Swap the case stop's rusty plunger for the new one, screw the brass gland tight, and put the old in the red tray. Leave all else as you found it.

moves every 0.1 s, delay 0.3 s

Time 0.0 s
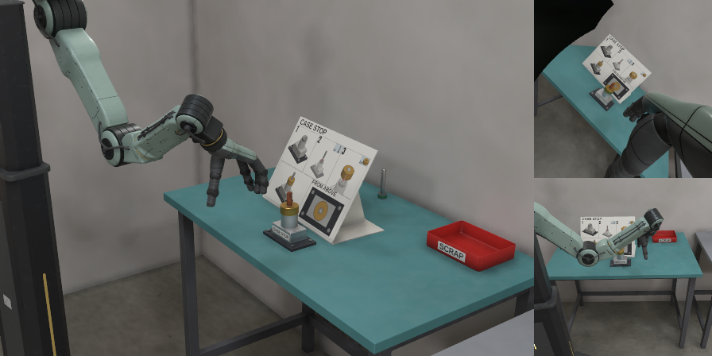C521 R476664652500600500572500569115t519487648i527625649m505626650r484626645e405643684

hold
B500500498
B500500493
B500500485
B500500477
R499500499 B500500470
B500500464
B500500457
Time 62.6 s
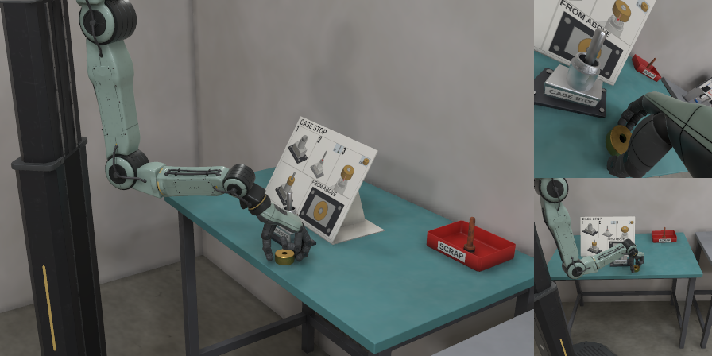C521 R509724686500600499599500511059t519515649i531592650m508594650r487548580e400669711

Rt500505500i500501500m500499500
Rt500505500m500501500
Rt501508499i500496499m500496499r500500499
Rt501515497i499491499m500491498r500500496
Rt502522495i499487498m499487496
Ri499489498r500500496
Rt502523495i499488498m499487497r500500497
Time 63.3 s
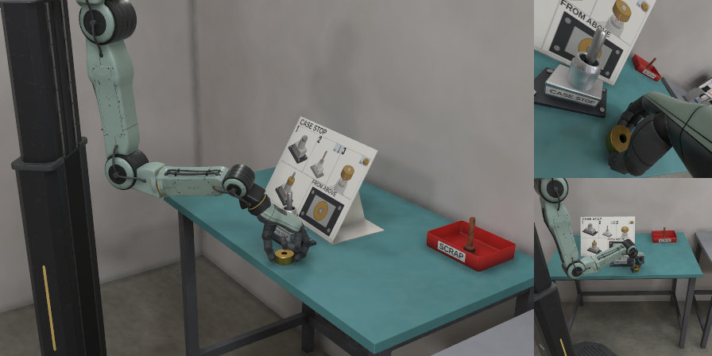C521 R509724686500600499599500511049t519521649i531590650m508590650r487548580e400669711

Rm500488497r500500497
Rt501523495r500500497
R500499500r500501497
R500493501
R500486501500499500500r500501497
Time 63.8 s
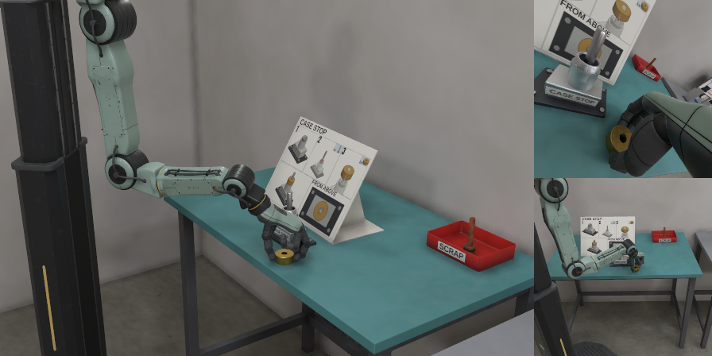C521 R509724686500600499599500511045t520523648i531587650m507587650r487548574e400669711

R501477500500494500500
R500469499500490500500
R500462499500486501500r500501498
R501459500501484501500
R501457501501483500500
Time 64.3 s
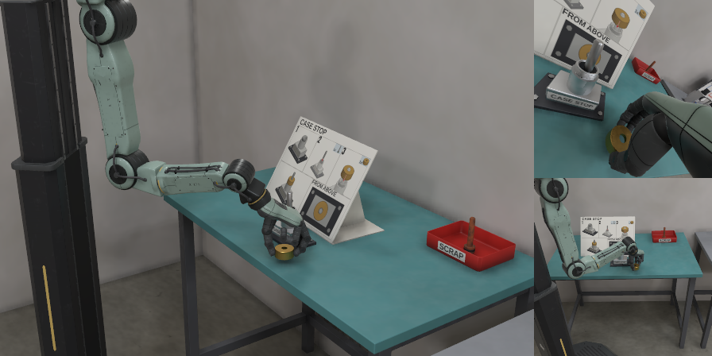C521 R509720686500600499599500513045t519523648i531586650m508587650r487549570e401669710

R501457504500482500500r500501500
R501458509500482501500
R502461516500482501500
R504467524500482501500
R504473532501483501500
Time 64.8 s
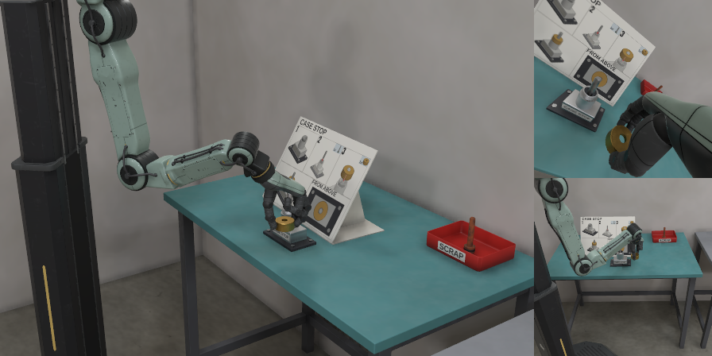C521 R510696687501600499590499543045t519523648i531586650m508587650r487551567e411667705

R505481537501483501500
R505488540501482501500
R505494541501483500500
R505498538501484500500
R503504531501486500500
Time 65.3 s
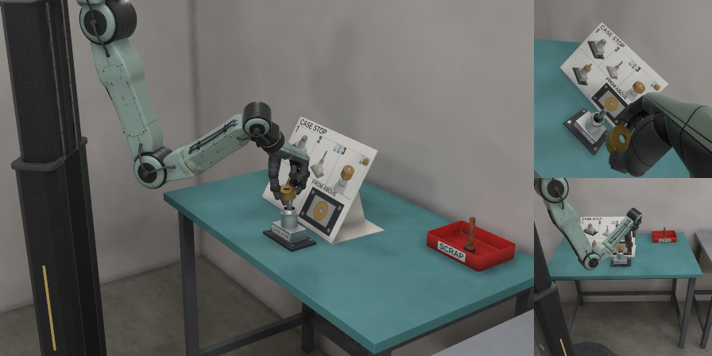C521 R511681699500600499573500568045t519523648i531586650m508587650r487551568e423665702

R503509523501489500500
R501511513500492500500
R500511505500494500500
R500507501501497500500
hold
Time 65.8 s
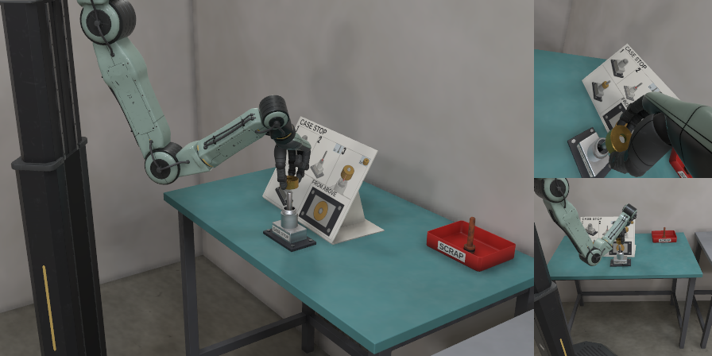C521 R514681720500600500549500587045t519523648i531586650m508587650r487551568e428663706

hold
hold
R500504500
R500509500
R499512500
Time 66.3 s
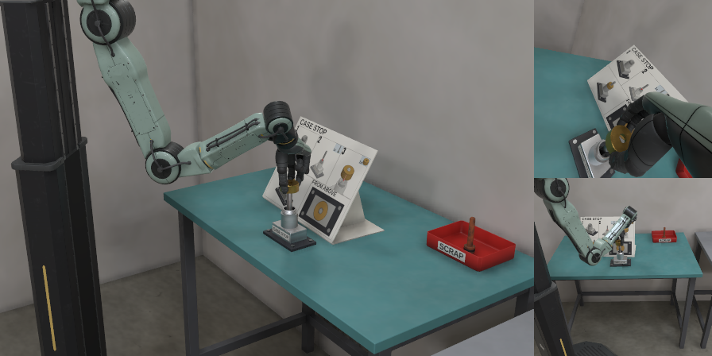C521 R514685721500600500544500590045t519523648i531586650m508587650r487551568e429663706

R499512500
R500515500
R500518500
R500517500
R500514500
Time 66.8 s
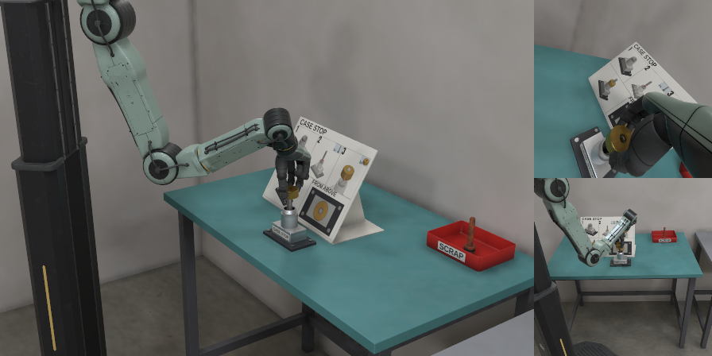C521 R514689721500600500544500590045t519523648i531586650m508587650r487551568e427664707

R500510500
R499507500
R500505500
R500505500500501499500
R500503500500506500500
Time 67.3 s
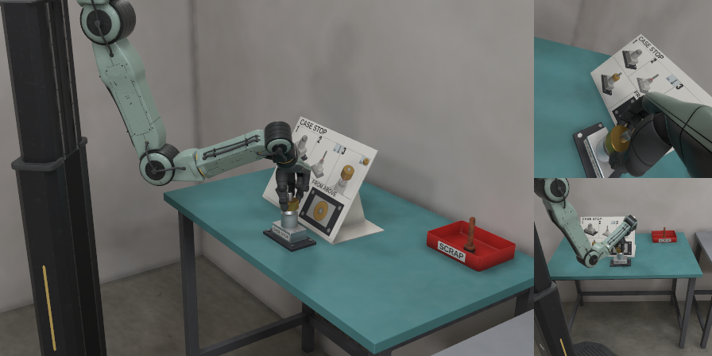C521 R514698721499600500544500590045t519523648i531586650m508587650r487551568e424664707

R500501500500512500500
R500501500500520500500t503523495i498488497
R500501500499527500500
R499501500499532500500
R499501500500535500500
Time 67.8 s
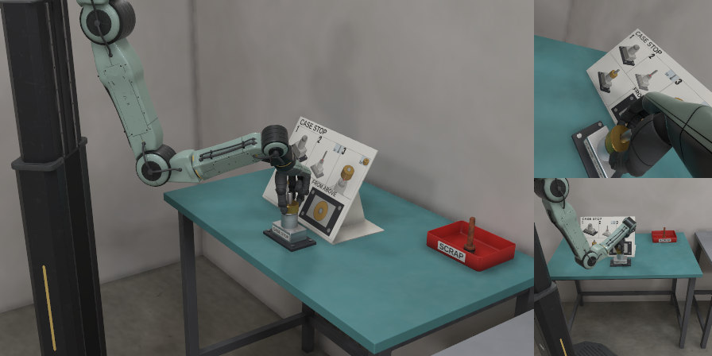C521 R514701721500600500552500585045t519523648i531586650m508587650r487551568e421665708

R499501500500534500500
R499501500499532500500
R499501501499532500500
R499501501499531500500
R499501500500530500500
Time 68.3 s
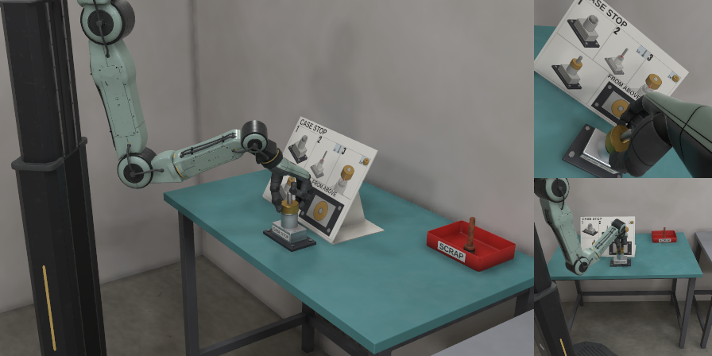C521 R514701721500600501588500547045t519523648i531586650m508587650r487551568e407668712

R499501501500527500500
R500501501499523500500
R500501501499515500500
hold
hold
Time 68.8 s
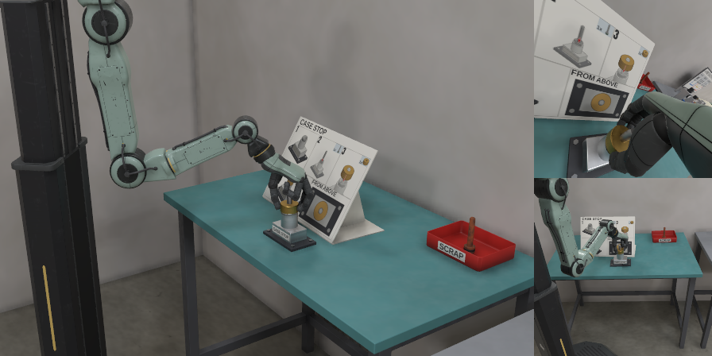C521 R514701721500600500599500486045t519523648i531586650m508587650r487551568e401669713

R500499500500500500500
hold
hold
hold
hold
R500500500t502512498i499494499m500494498
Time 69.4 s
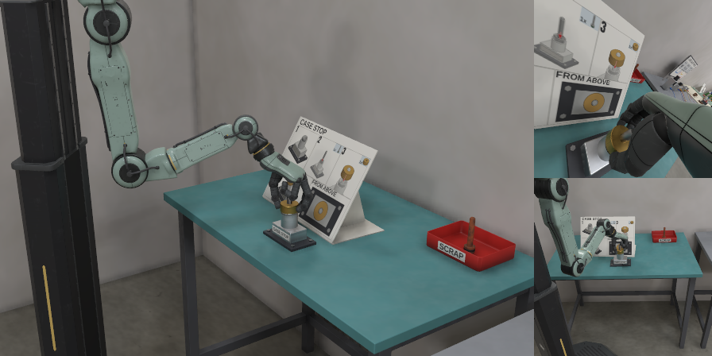C521 R514701721501600500596499472045t519523648i531586650m508586650r487551568e402669714

Rt500501500i500500501m500499500
Rt500499500i500501500m500501500
hold
Ri500501499m500501500
Rt500499500i500501500m500501500
Rt500496500i500505500m500505500r500500501
Rt501495500i500506500m500508500r500498506
Rt501497500i499505500m500506500r500499506
Rt501500500m500502500r500499507
R507501505500499501500r500499506
R519501513500496501500r500499505
